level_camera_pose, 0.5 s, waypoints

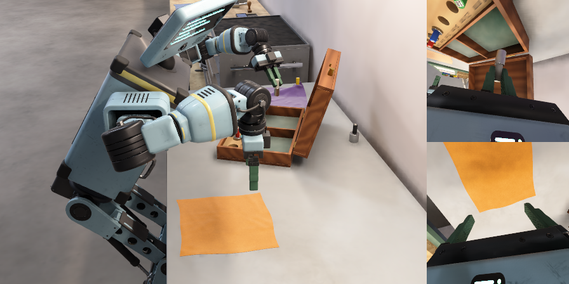R 75 630 1021, 0 100 0, -1 0 100, 110. L 220 639 1680, 33 69 -64, 89 0 45, 14. Base. Camera 794, -2 47 88, 100 4 0
R519658505500600500499500600110 L555660670533569436589500545014 B500500500

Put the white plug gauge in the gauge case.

L534659659534569436588500547000
